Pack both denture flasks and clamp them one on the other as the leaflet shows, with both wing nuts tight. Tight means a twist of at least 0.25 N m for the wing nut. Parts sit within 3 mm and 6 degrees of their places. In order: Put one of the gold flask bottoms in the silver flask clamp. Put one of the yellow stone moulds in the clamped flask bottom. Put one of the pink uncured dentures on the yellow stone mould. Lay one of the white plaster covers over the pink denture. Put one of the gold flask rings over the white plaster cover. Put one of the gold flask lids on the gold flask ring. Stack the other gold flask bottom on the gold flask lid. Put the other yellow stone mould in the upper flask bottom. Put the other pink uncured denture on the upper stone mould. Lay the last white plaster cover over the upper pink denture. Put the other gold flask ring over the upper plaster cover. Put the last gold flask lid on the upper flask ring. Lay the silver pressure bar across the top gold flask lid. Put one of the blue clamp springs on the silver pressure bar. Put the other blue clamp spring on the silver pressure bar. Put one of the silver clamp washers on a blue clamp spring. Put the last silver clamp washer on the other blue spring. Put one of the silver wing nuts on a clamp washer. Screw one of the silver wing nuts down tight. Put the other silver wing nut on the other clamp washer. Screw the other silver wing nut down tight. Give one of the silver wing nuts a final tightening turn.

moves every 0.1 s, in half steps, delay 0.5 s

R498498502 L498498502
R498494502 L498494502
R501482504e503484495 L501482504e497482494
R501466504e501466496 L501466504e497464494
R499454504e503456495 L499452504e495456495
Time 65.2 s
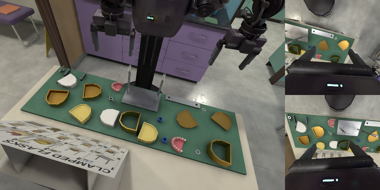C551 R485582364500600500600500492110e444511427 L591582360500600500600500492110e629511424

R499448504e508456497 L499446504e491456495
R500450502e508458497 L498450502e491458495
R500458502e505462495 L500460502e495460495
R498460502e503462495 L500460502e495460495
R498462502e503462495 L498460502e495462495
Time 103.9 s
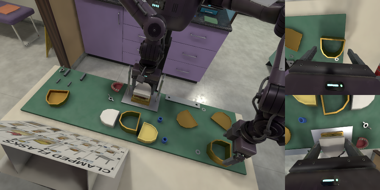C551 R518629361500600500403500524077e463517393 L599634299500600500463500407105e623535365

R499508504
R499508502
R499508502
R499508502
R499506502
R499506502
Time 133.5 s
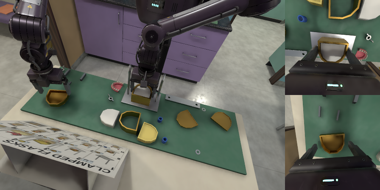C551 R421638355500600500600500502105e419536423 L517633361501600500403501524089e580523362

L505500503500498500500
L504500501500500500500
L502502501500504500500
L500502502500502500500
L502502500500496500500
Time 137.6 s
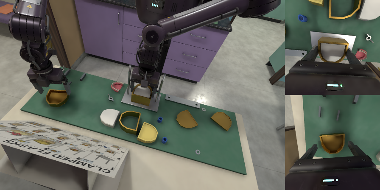C551 R421637355500600500600500502105e419536423 L518633361501600500403500523089e580524362

hold
hold
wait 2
L502498501500500500514
L502498501500500500507
hold
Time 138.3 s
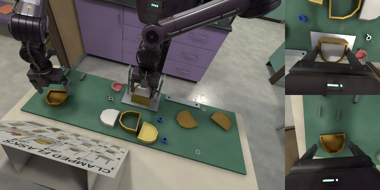C551 R421638355500600500600500502105e419536423 L518633361501600500403500523089e581524362

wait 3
L502492501
L500480500500502500500
L500454500
L500422502
L503394503
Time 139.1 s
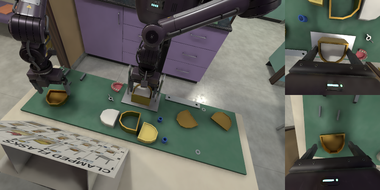C551 R421638355500600500600500502105e419536423 L518633361501600500403501523096e581524362

L503378503e523434525
L505370503500500500500e522432532
L508368500500502500500e523438534
L537392493500506500509e541444533
L582432482500512500500e571448538
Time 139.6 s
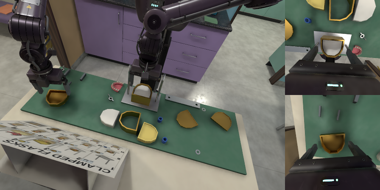C551 R421638355500600500600500502105e419536423 L517620360501600500403500524096e583518363

L616472476502516500500e592472531
L627506473502518500500e597500520
L623532474500520500500
L617550474500520500500
L611562475500520498500
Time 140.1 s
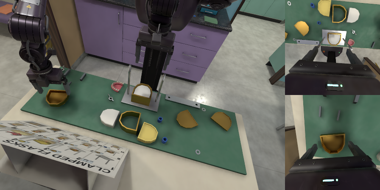C551 R420638355500600500600500502105e419536423 L523588359500600499404500528096e593500372

L610568477500518498500
L610570477500518500500e575558511
L610568477498520500500e574568515
L612568477498520500500e569568522
L610566477500518498500e561574522
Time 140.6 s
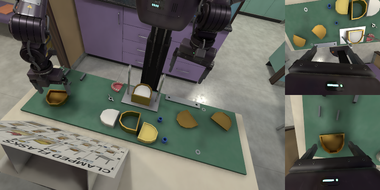C551 R421637355500600500600500502105e419536423 L556594351499600500410499545105e620500378

L608566478500518498500e556578526
L606568478500520500500e546570530
L600568480498518500500e531558525
L588568483498516499500e524550521
L563558487498512499500e510540508
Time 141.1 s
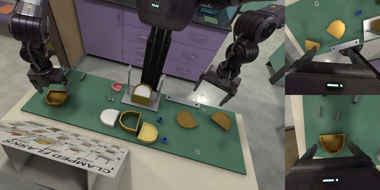C551 R421637355500600500600500502105e419536423 L586614344499600500420499560105e642517383

L532544494e499524496
L508528500e493510489
L498516500e493504489
L499508502
L499502502500500500500
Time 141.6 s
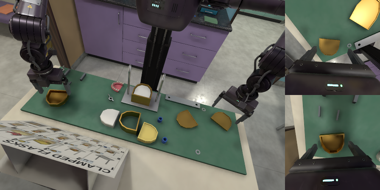C551 R421637355499600500600501502105e419536423 L613633338500600500431499573105e655535392

L499500502
hold
hold
L500498502
hold
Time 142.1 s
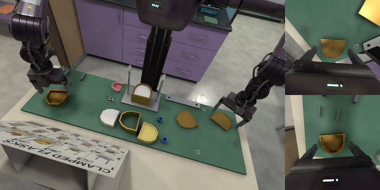C551 R421638355500600500600500502105e419536423 L615640337500600500432500574105e655539392

hold
hold
L499498502
L497498503
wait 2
L500498502
L500500502
L503510503
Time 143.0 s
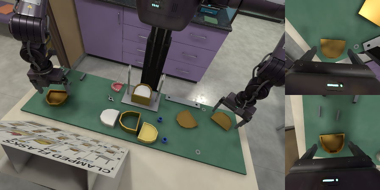C551 R421637355500600500600501502105e419536423 L615640337500600500432500574105e655539392

L506522507e499514496
L504526507500498500500e496516493
L501526504500498500469
L500514500
hold
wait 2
